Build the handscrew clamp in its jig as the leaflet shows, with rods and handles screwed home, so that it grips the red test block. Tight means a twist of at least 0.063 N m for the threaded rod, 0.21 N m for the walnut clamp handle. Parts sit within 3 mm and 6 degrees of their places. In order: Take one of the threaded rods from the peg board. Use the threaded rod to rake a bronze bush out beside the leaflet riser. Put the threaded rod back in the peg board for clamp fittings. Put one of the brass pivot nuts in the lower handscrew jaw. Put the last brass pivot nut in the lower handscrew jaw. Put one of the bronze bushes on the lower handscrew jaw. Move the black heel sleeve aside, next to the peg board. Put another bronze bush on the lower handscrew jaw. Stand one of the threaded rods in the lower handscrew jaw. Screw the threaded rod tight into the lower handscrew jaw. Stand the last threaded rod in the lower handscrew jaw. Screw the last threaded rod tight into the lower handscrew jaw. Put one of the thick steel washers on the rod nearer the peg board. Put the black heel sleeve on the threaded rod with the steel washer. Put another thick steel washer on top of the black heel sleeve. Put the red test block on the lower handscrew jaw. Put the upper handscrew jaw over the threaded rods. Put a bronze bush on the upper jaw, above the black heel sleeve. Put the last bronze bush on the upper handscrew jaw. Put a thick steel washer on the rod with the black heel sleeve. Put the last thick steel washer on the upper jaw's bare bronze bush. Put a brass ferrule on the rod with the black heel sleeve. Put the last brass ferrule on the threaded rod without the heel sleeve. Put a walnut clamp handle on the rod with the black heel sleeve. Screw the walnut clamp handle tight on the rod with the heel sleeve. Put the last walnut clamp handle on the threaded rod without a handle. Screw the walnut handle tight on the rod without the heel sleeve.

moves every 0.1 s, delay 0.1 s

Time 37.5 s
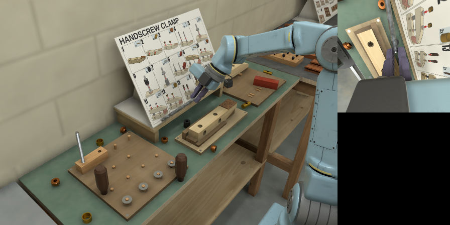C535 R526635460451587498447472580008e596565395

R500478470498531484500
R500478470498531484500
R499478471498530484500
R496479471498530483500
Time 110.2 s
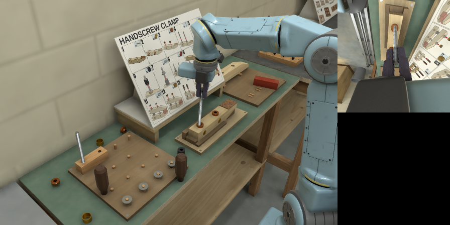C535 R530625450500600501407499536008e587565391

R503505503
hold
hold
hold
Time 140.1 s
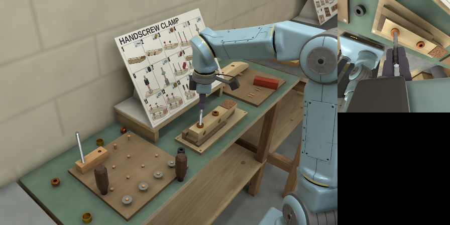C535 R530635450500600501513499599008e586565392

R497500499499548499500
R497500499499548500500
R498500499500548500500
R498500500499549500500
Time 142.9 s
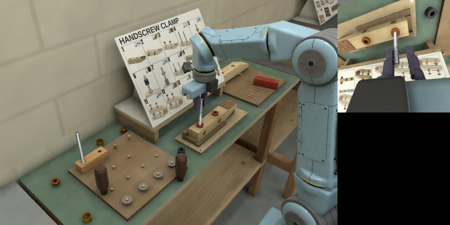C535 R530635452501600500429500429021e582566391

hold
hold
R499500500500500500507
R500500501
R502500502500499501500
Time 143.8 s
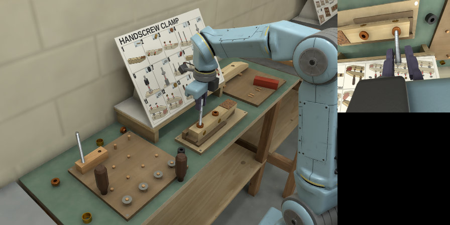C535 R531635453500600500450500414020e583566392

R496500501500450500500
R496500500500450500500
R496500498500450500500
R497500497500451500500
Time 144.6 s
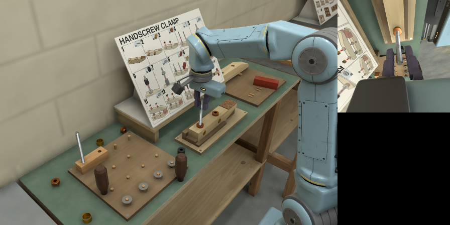C535 R528635452500600500585500447020e583566393

R500500496500450500500
R501500496500450500500
R501500496500451500500
R502500497500452500500e505500501
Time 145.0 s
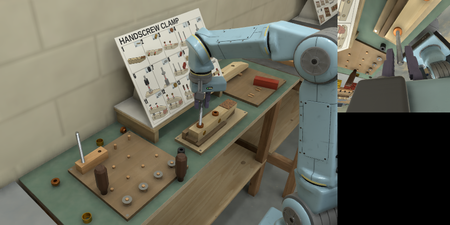C535 R527635450500600500598500521020e583566393

R503500497500452500500
R504500498500452500500
R503500497500452500500
R504500499500452500500
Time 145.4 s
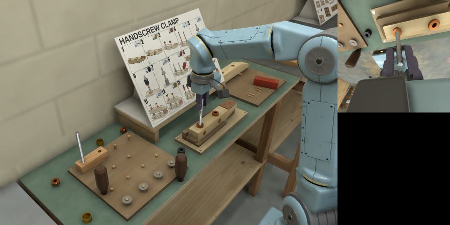C535 R529635449500600500558500582020e585566392

R504500500500451500500
R503500501500453500500
R503500501500452500500
R504500501500451500500
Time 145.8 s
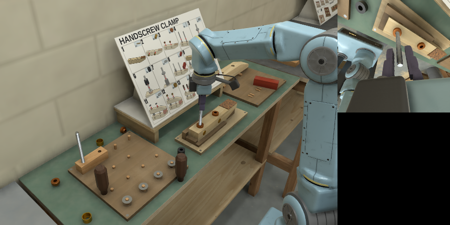C535 R530635449500600500489500599020e586565392

R504500502500452500500
R503500503499452501500
R502500504499452500500
R501500504500451500500e504501507
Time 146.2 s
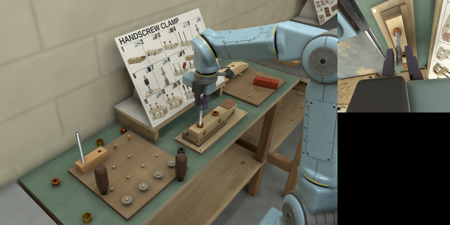C535 R532635450500600500425500566020e587565392

R499500503500463500497
R498500503500482500500
R496500500500496500482
R498500500
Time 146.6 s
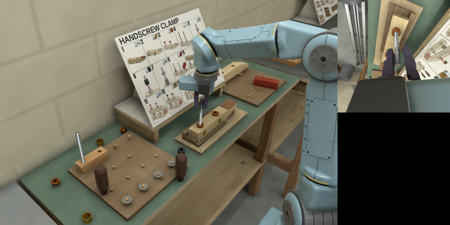C535 R531635451501600500402500519017e588566394

hold
hold
R500500499500512500500
R500500498500531500500
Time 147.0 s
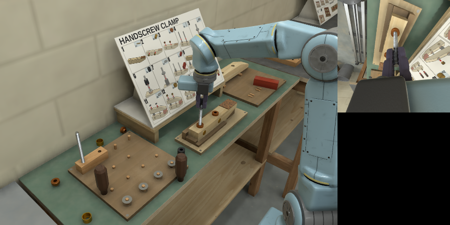C535 R531635451500600500402500521008e588566394

R499500498500544500500
R499500498500549500500
R499500498500549500500
R499500498500548500500
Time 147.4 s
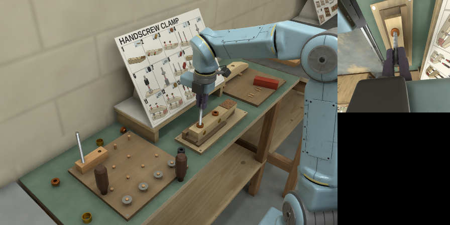C535 R531635450500600500429500571008e587566393

R498500498500549500500
R498500498500549500500
R498500499499548500500
R497500499499550500500
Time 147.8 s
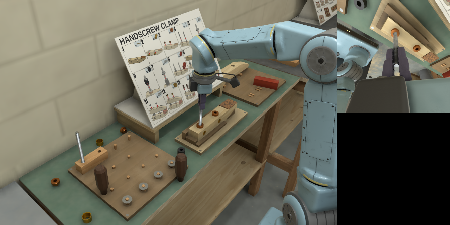C535 R530635450500600501495499600008e586565392

R497500499499550499500
R497500499500548500500
R498500499500548500500
R498500500499549500500
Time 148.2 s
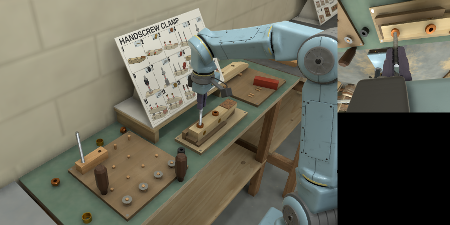C535 R529635450500600501565499576008e585566392

R497500501499549500500
R498500500499548500500
R498500500499549500500
R498500501499549500500
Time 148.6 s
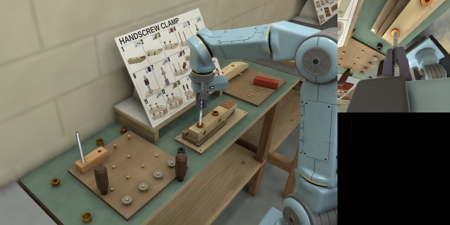C535 R529636451500600501599500511008e584566392

R499500501499549500500
R499500501500549501500
R499500501500550501500
R500500501499549501500
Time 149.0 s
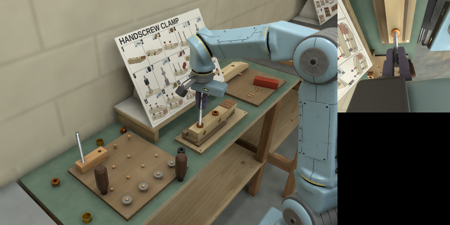C535 R529636452501600501575500433008e582566392

R500500501500549501500
R500500500500549501500
R500500500500549501500
R501500500500549500500
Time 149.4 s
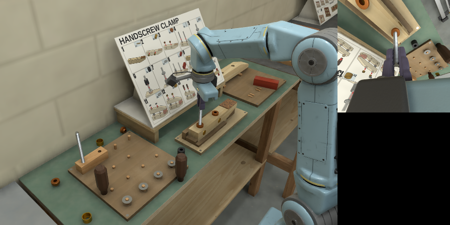C535 R529636452500600500509500400009e582566392

R502500500500546500500
R502500499500534500500
R501500499500521500500
R501500499500517500500
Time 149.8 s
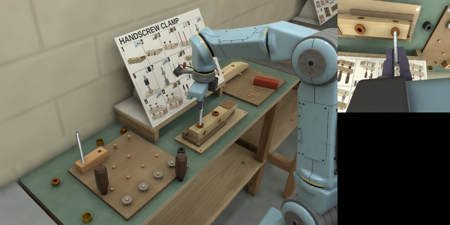C535 R530636452500600500456500410008e582566391

R501500499499514500500
R500500499499508500500
hold
hold
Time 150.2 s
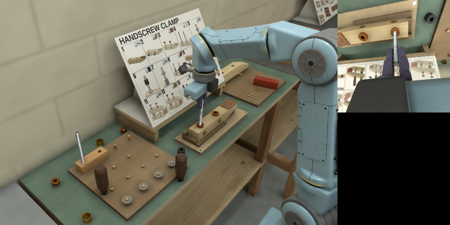C535 R530636452500600500439500421008e582566391

R500500499500507500500
R500500499500512500500
R500500499500508500500
hold
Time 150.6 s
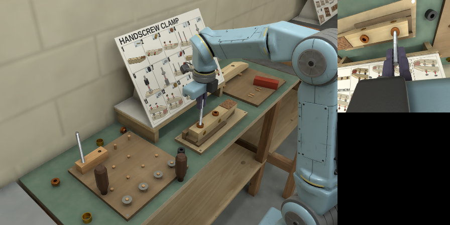C535 R530636452500600500432500427008e582566391

hold
R500500499500508500500
R500500499500516500500
R500500499500518500500
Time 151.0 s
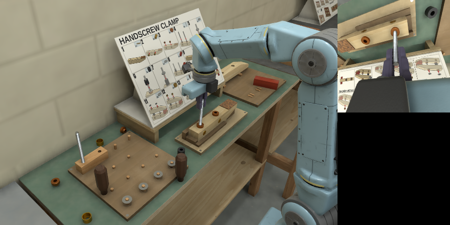C535 R530636452500600500427500432008e582566390

R500500499500517500500
R500500498500511500500
hold
hold
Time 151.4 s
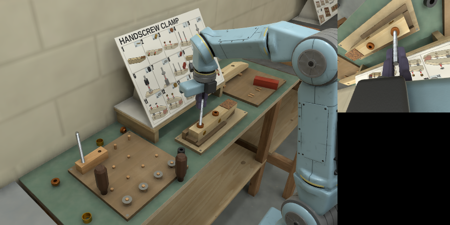C535 R531636452500600500413500450008e582566390

hold
R500500499499500500514
R500500499499500500506
R499500499500500500500
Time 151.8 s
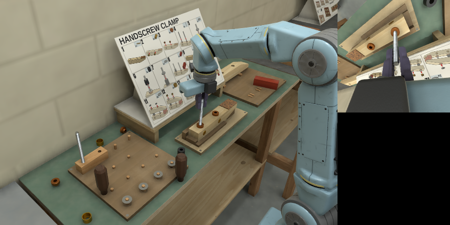C535 R531636452500600500413500451014e582566390

hold
R500500500500500500507
R502500501
R502492501
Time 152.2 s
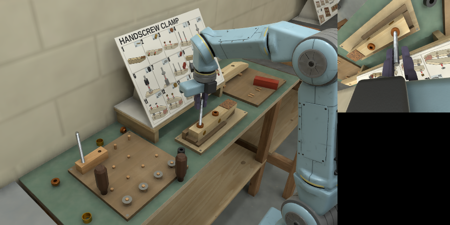C535 R531636452500600500413500451018e582566390

R501477501
R500466500
R500464500
R499472500
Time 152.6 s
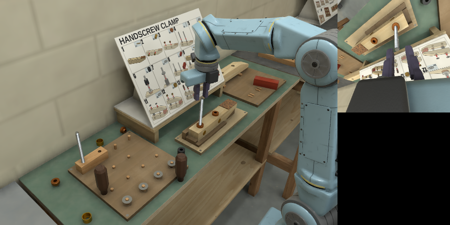C535 R531625452500600500413500451021e583565389

R500487500
R500498500
hold
hold
B500504500
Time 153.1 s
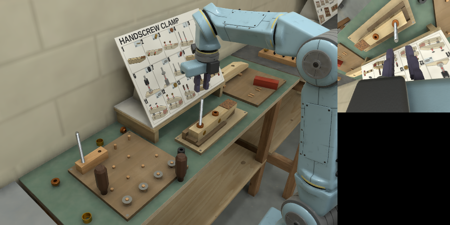C535 R531620452500600500413500451021e583565388

B500515500
B500529500
B500535500
B500530500
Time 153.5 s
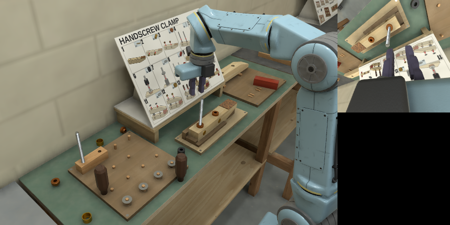C535 R526620446500600500413500451021e579565384

B500516500
hold
hold
hold
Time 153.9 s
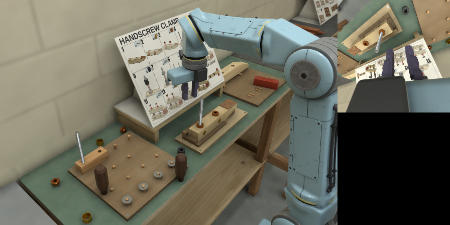C535 R522620441500600500413500451021e573565377

hold
hold
hold
R483501494500485500503
R467502488500470500500
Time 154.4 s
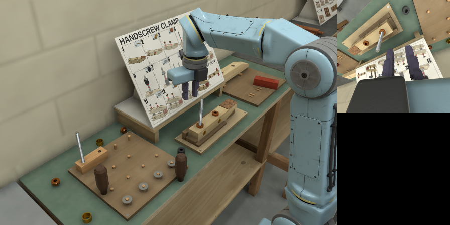C535 R521620441500600500415500448021e573565378

R460503486500466500500
R461502486500465500500
R460502486500464500500
R461502486500465500500
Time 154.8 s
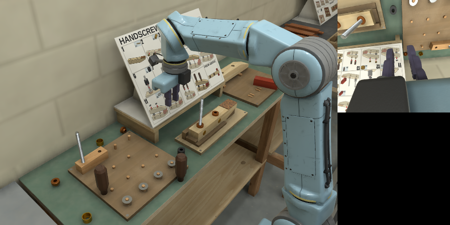C535 R506621436500600500447500415024e567567381

R461502485500465500500
R462503486500466500500
R462503487500466501500
R461502486499465501500
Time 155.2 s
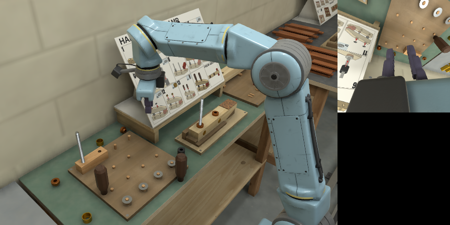C535 R486622429500600500505500400024e556571388

R461502486500465500500
R461503486500466500500
R461503486500466500500
R461502486500465500500e469520512
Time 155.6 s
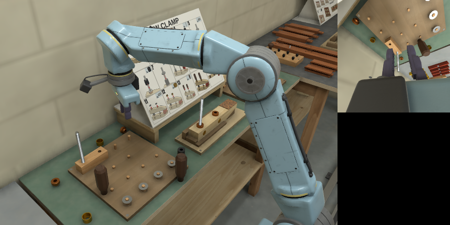C535 R471623423500600500550500413024e546576392

R460502486500465500500
R461502487500466500500
R461503485500465501500
R462504486500466501500
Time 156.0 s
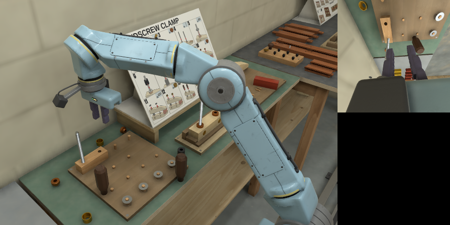C535 R453623418501600500587500450024e531586395

R469509489500472500500
R477513492500480500500
R488509497500489500500
R496503499
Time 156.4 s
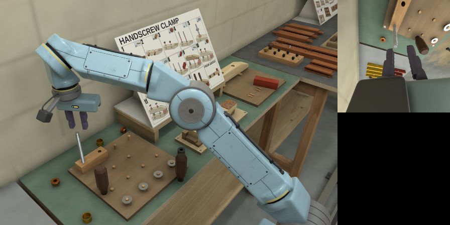C535 R440627413500600500600500490024e516597394

hold
hold
hold
R501516499
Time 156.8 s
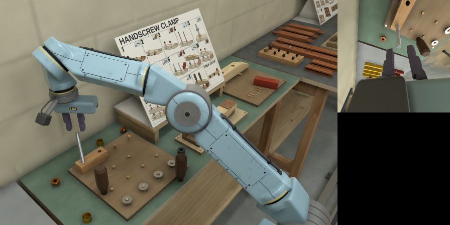C535 R439628412500600500600500494024e515599393

R502530498
R502525499
R502510499
R502504499
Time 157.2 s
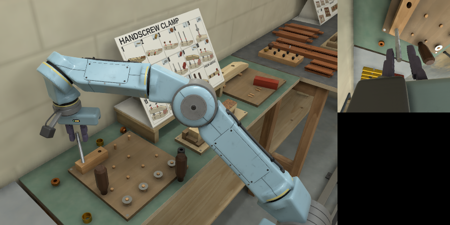C535 R439638412500600500600500494024e519596396

R502502500
hold
hold
R500500500500500500476
hold
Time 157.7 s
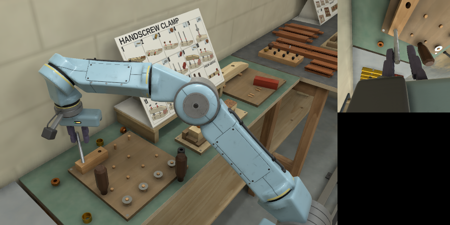C535 R440638412500600500600500494024e520595396

hold
hold
hold
hold
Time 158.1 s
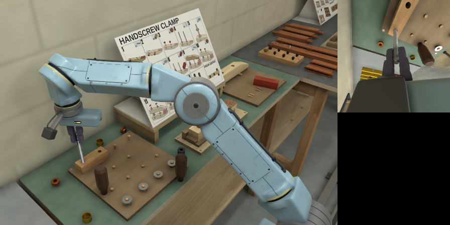C535 R440638412500600500600500494008e520595396

hold
hold
R502488498
R507476495
R516470486
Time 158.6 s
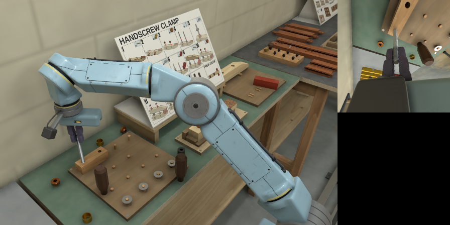C535 R440636412500600500600500494008e520595396

R524473479e524477492
R521483485e517485496
R506496496
R500500499
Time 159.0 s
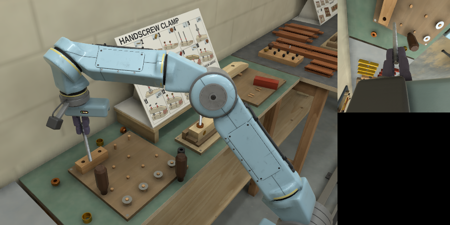C535 R448626406500600500600500494008e528587393

R500499499
hold
hold
B500496500
B500486500
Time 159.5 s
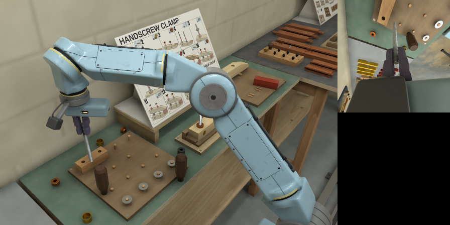C535 R448626405500600500600500494008e527587393

B500472500
B500458500
B500449501
B500445501
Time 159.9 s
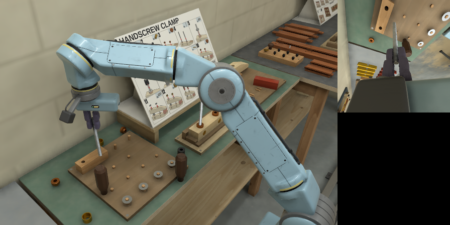C535 R455626413500600500600500494008e535587401

B500446500
B500451500
B500461500
B500474500
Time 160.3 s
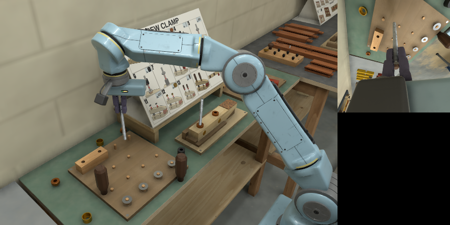C535 R470626431500600500600500494008e550587419

B500489500
hold
hold
hold
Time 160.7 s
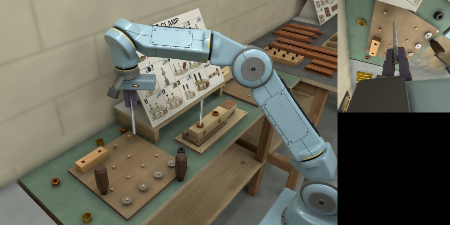C535 R475626437500600500600500494008e555587424

hold
hold
R500485500
R502472500500498500500
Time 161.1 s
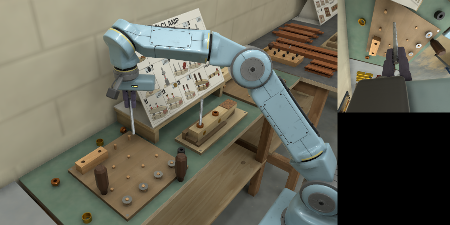C535 R475623436500600500600500494008e554588423

R510473500500490500500
R518483501500481500500
R527490502500473500500
R534496502500466500500
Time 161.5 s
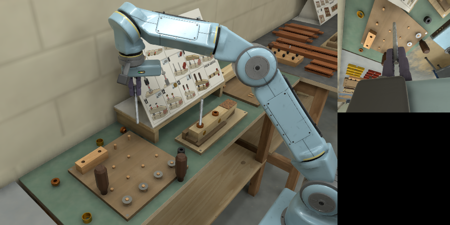C535 R480615437500600500599500515008e557585422

R537498504500464500500
R537499507500464499500
R535500510500463499500e535485502
R532501512500463500500e532488501
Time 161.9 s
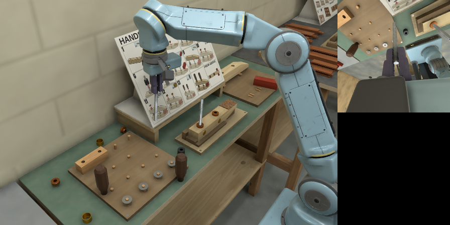C535 R496614439500600500577500564008e574576422

R531502514500463500500e529490499
R529503514500463499500
R529503517500463499500
R529503518500463500500
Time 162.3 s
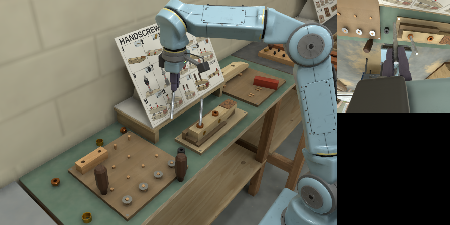C535 R511616446501600500524500597008e589570422

R529504519500464500500
R529504519500464500500
R529504520500464500500
R529504520500463500500
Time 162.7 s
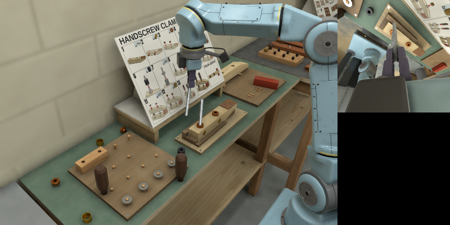C535 R524617455500600500469500595008e598568418

R529504519499463500500e517497496
R529504519499463500500
R530504521500463500500
R528504519500465500500
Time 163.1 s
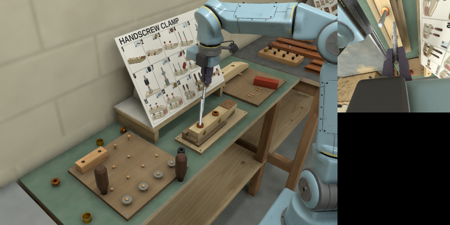C535 R536619462500600500427500569008e603567417

R524508516500470500500
R518511513500477500500
R510508506500487500500
hold
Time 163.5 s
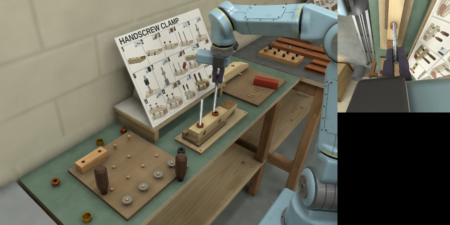C535 R545623468500600500406500535008e607566415

R500500500500499500500
hold
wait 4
R500499499
hold
